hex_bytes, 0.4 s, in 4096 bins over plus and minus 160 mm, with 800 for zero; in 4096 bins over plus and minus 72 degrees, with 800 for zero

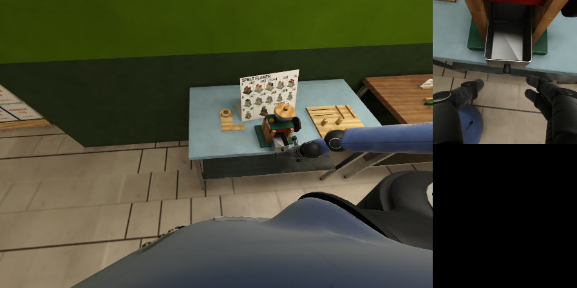R 407 843 468, -5 91 41, 99 0 14, 83, tips 0 -53 177, 15 52 178, -15 53 178. Base. Camera 892, 0 84 54, 100 1 0

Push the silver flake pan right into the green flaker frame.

7B57887EE800800800A8580089D80180076180180075E800800800800
